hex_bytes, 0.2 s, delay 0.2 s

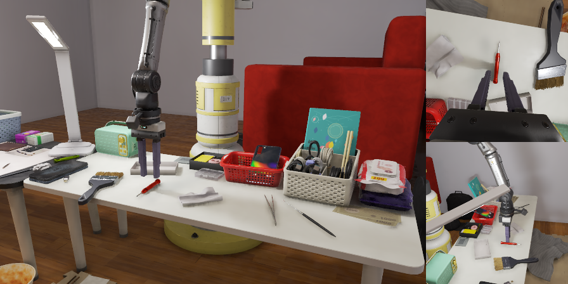R -165 327 909, 0 100 0, -93 0 36, 28. Camera 372, 0 26 97, 100 0 0

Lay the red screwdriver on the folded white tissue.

81A7EE8CE80080180DA75
